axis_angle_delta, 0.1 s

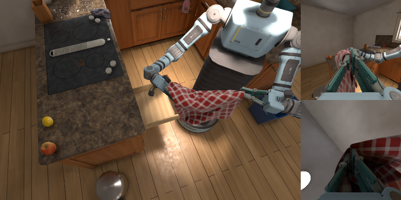R 561 -205 1288, 45 86 24, -26 39 -88, 2. L 456 39 1369, 13 -99 2, -99 -13 0, 3. Camera 923 -159 1970, -39 -20 -90, -45 89 0

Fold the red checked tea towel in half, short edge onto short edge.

right position: -0.7 -1.1 0.0; rotation: -0.96 -0.27 -0.10 7.1; gripper: 0.0
left position: 0.3 0.3 -2.1; rotation: 0.94 0.08 0.33 1.4; gripper: 0.0
